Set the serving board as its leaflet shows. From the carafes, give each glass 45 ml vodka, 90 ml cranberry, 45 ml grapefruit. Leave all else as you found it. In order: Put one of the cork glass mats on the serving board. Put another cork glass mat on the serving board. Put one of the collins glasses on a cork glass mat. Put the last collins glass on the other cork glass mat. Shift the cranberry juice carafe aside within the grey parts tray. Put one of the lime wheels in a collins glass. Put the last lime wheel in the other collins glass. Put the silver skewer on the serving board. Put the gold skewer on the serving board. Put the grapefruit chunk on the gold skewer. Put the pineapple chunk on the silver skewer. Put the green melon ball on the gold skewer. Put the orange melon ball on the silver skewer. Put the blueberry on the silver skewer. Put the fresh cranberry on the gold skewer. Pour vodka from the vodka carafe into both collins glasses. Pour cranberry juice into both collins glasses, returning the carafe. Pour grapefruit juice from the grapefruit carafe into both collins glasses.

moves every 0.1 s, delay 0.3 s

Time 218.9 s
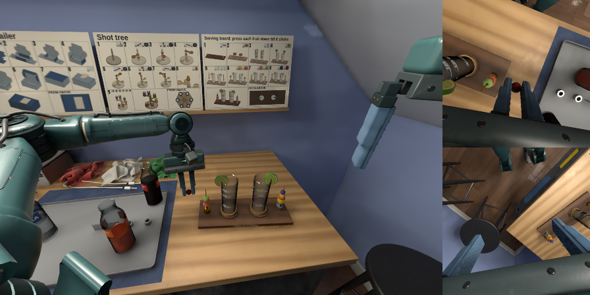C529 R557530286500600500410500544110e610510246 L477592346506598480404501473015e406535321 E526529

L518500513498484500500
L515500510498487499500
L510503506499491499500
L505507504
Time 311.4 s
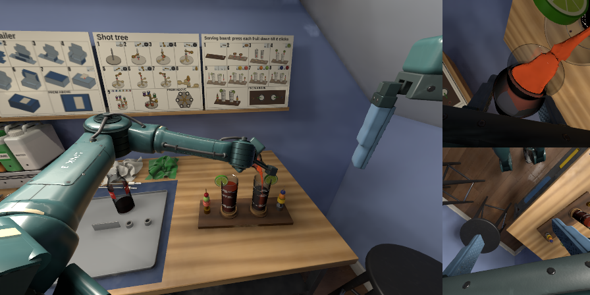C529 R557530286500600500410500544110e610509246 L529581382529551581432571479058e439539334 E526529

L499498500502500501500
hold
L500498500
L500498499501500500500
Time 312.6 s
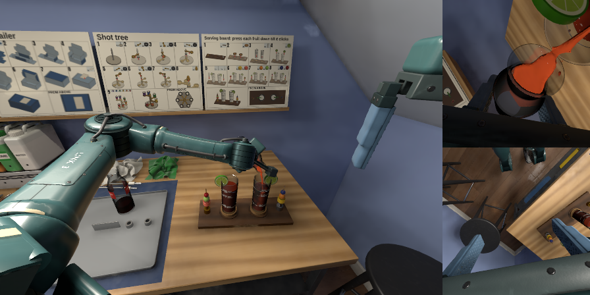C529 R557530286500600500410500544110e610509246 L529581382529550582432571481058e440539334 E526529

hold
hold
L500500499499500499500
L500503499496500498500
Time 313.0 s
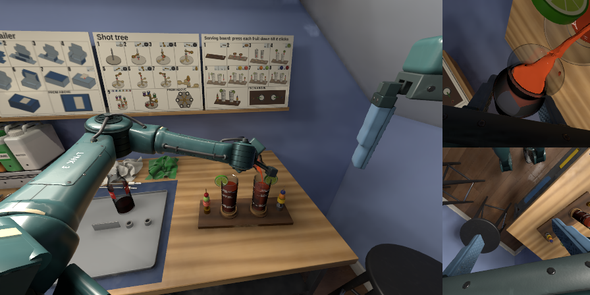C529 R557530286500600500410500544110e610509246 L529581382528550582432571481058e440539334 E526529

L499505500493500498500
L499505501493500498500
L499503501495500498500
hold
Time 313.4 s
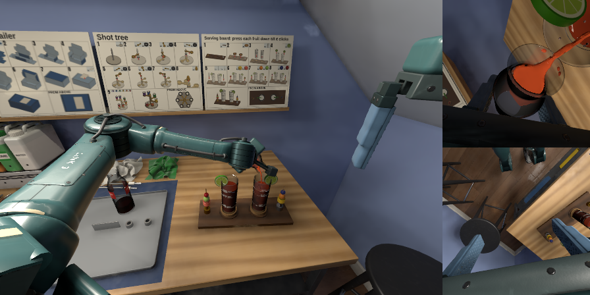C529 R557530286500600500410500544110e610509246 L529582381529553580433571478058e439540334 E526529

hold
hold
hold
hold
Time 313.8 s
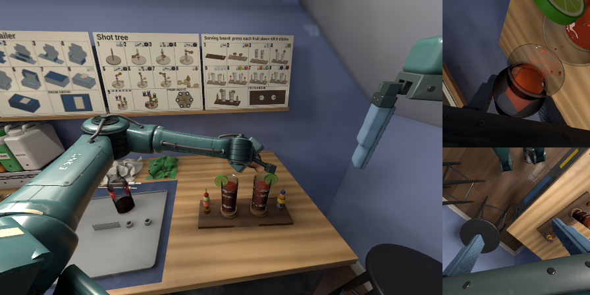C529 R557530286500600500410500544110e610509246 L529583382531557576434571474058e438540334 E526529

hold
hold
hold
hold
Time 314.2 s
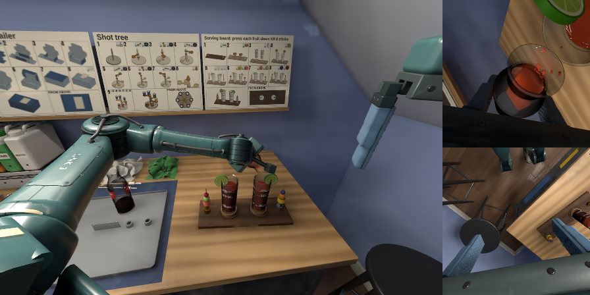C529 R557530286500600500410500544110e610509246 L529583382530557576434571474058e438540334 E526529

hold
hold
hold
hold
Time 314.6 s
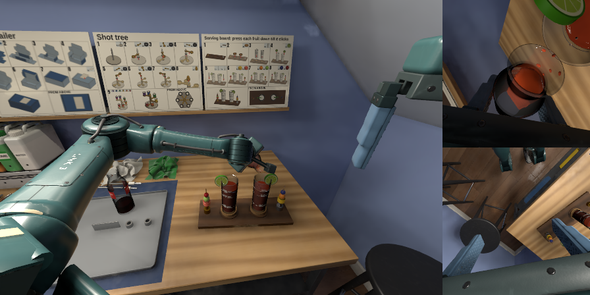C529 R557530286500600500410500544110e610509246 L529583382530557576434571474058e438540334 E526529

hold
hold
hold
hold
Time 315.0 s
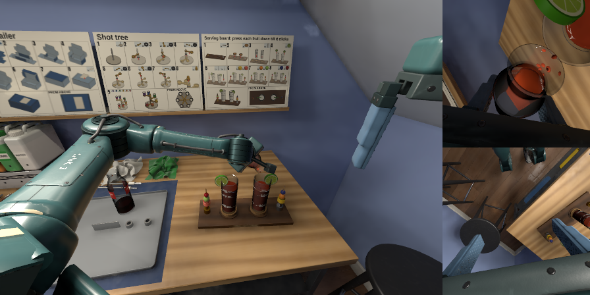C529 R557530286500600500410500544110e610509246 L529583382530557576434571474058e438540334 E526529

L500497499503500501500
L501495499507500502500e502495500
L501495499507500502500
L500496500504500501500
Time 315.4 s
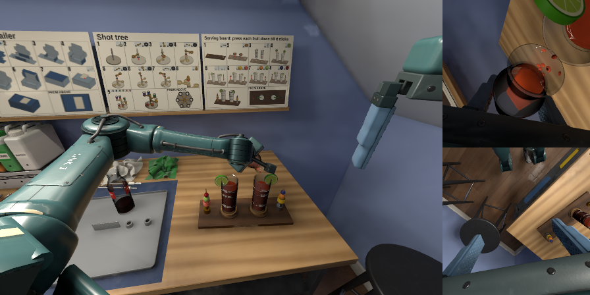C529 R557530286500600500410500544110e610509246 L529583382530557577434571474058e438540334 E526529

L500497499502500501500
hold
hold
L500499500
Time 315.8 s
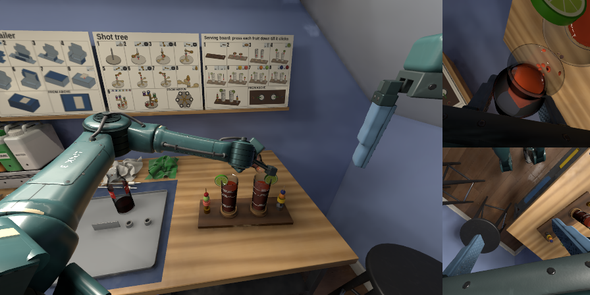C529 R557530286500600500410500544110e610509246 L529581382529551581433571479058e439539334 E526529

hold
L500499501
hold
hold
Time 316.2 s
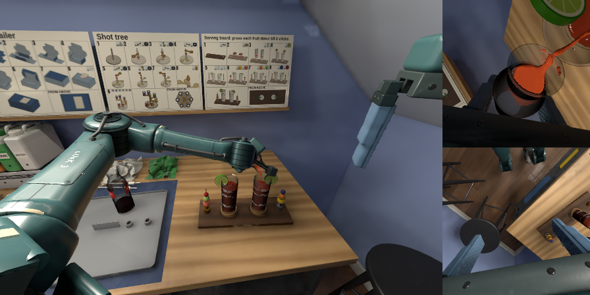C529 R557530286500600500410500544110e610509246 L529581381529551581432571480058e439538334 E526529

hold
L500500499499500500500
L501503499496500499500
L501505500493500497500
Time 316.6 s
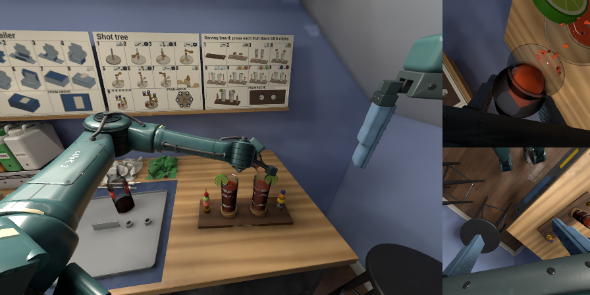C529 R557530286500600500410500544110e610509246 L529581382529551581432571480058e439538334 E526529

L500504501494500498500
hold
hold
hold
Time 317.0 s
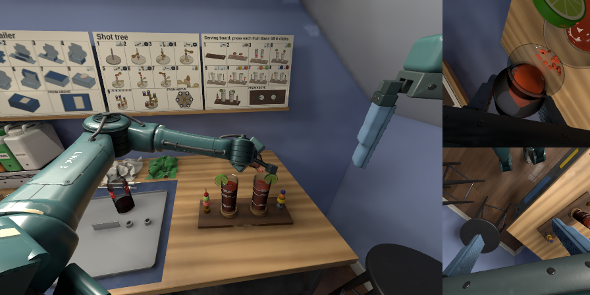C529 R557530286500600500410500544110e610509246 L529583382530556577434571475058e439539334 E526529

hold
hold
hold
hold
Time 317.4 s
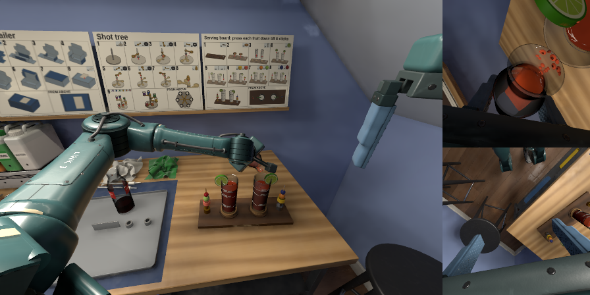C529 R557530286500600500410500544110e610509246 L529583382530557576434570474058e439539334 E526529

hold
hold
hold
hold
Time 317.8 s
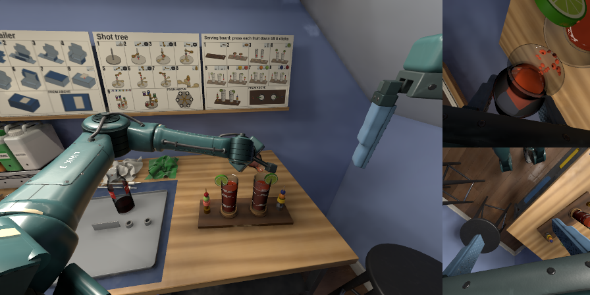C529 R557530286500600500410500544110e610509246 L529583382530557576434570474058e439539334 E526529

hold
hold
hold
hold
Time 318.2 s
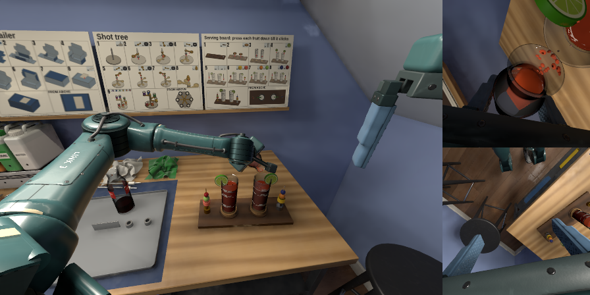C529 R557530286500600500410500544110e610509246 L529583382530557576434570474058e439539334 E526529

hold
hold
hold
hold
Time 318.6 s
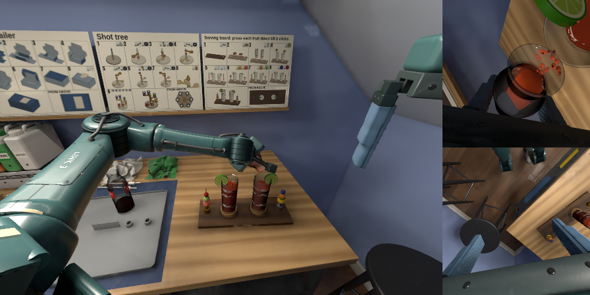C529 R557530286500600500410500544110e610509246 L529583382530557576434570474058e439539334 E526529

L491495495497499498500
L481490489493499497500
L468485483488497495500
L460485478484496494500e458490486
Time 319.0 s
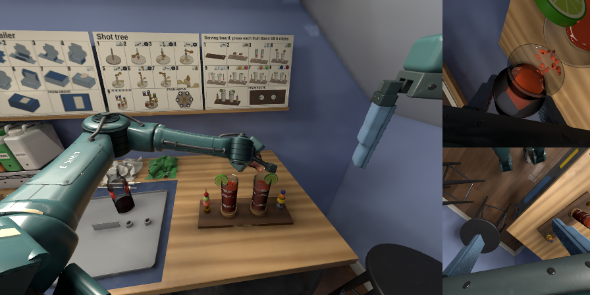C529 R557530286500600500410500544110e610509246 L529583382530557576434570474058e439539334 E526529

L455484476482496494500e452491481
L454484475482496493500e451495477
L454486474482496493500
L453489474482496493500
